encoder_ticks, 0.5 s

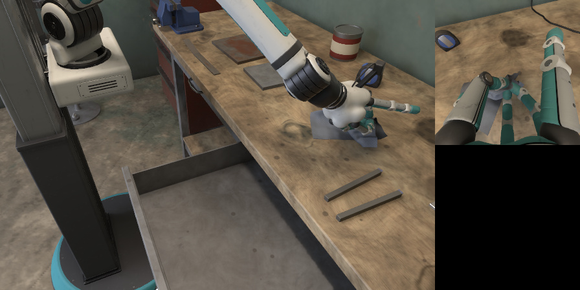R joints 52 47 84 78 39 42, 642 -482 234, 79 0 -61, -55 -44 -71, 2, tips 0 -8 142, 98 -32 142, 6 7 143, -5 7 143, -89 -29 145. Torso joints 695. Camera 67 -951 702, 29 72 -63, 92 -39 -3
2634,2585,3006,2933,2496,2526,2,0,-8,142,98,-32,142,6,7,143,-5,7,143,-89,-29,145,695

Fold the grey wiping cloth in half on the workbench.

2688,2638,3012,3056,2572,2494,0,0,-1,138,100,-33,140,1,2,139,-1,2,139,-89,-29,145,695
